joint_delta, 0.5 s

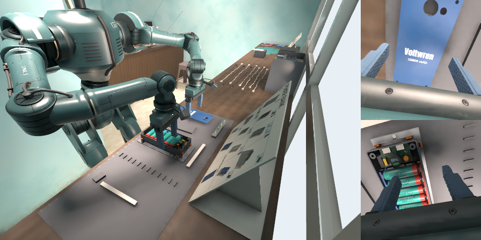R joints 72 26 -80 94 -109 92 66, 473 -79 71, 5 0 -100, 1 -100 0, 69. L joints 76 51 -91 109 -103 81 57, 424 216 43, 0 0 -100, -4 -100 0, 100. Torso joints 430. Base. Camera 754 -465 462, -43 72 -54, 85 52 2

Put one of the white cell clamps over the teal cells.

R443792509695411374409475 B500500500
